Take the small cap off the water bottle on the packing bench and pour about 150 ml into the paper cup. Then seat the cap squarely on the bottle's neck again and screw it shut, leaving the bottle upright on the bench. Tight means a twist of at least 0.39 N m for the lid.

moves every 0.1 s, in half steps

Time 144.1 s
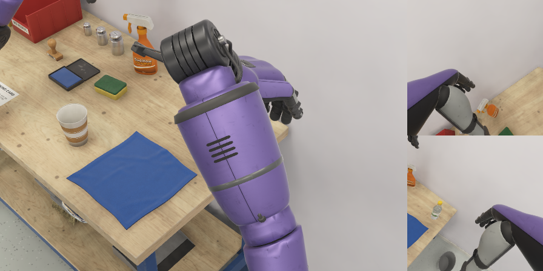C545 R516708459500600500568500574168t526482716i537682718m507683719r478684713l451681680e528715351 L435709615500600500432500426168t526518716i537318718m507317719r478316713l451319680e337727581

R498498498 L496498498
R498498498 L498498498
Li501500500m501500500r500518502l500504502
Li503500500m502500500r501572489l503539511
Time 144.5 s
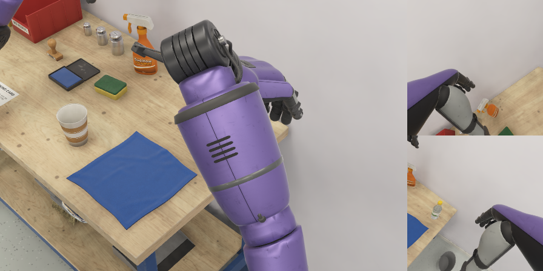C545 R516708459500600500568500574168t526482716i537682718m507683719r478684713l451681680e528715351 L435709615500600500432500426168t526518716i537318718m507317719r478327714l451323682e337727581

Li504500500m503500500r503603448l510593492
Lm503500500r504587407l513606444
Lr504540419l509568421
Ll502519438
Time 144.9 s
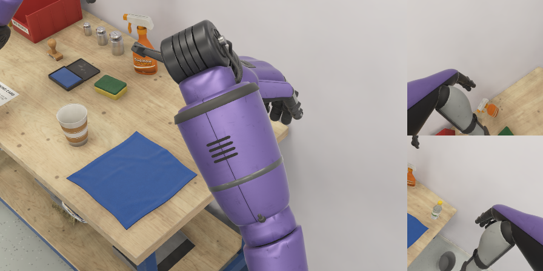C545 R516708459500600500568500574168t526482716i537682718m507683719r478684713l451681680e528715351 L435709615500600500433500426168t526519716i541318718m511317719r482430622l463435622e337727581

Ll500499476
Rt500501500i500499500m500499500r500499500l500499500 Lt500499500i501502501m500501500r500500497l501498490
R500502502502500502500t500509501i500491501m500491500r500491500l500494504e500506502 L504498492500502500500t500491502i501512501m500509500e502498498
R503512510504500504500t500512501i500486501m500488500r500488500l500492504e499502484 L513498481500506500500t500486502i500515501m500512500e496488502
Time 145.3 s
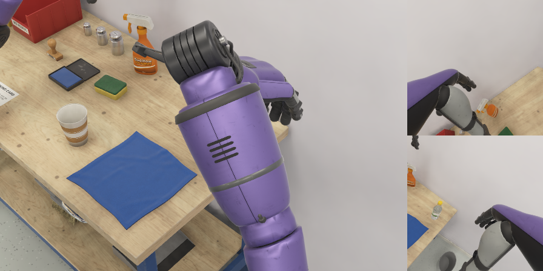C545 R516709460499600500568500574163t526487717i537676719m507678719r478678713l451677682e528715350 L436709614500600500432500427164t526515717i542327720m511322719r483430616l463432605e336726581

R509528521510502507500t500515501i500486500m500488500r500488500e500508468 L526498466500512500500t500486501m500512500e492480504
R514544535517502513500t500513500i500488500m500488500r500488500e500532466 L541498449500516498500i500510499m500512500l500499499e492474504
R519560549523504519500t500513500i500488500m500488500r500488500l500499501 L556500435500522498500i500511500m500512500e498470500
R522574559527504522500t500513500i500487500m500488500r500488500l500498501 L566504424500526496500i500512500m500512500e504470498
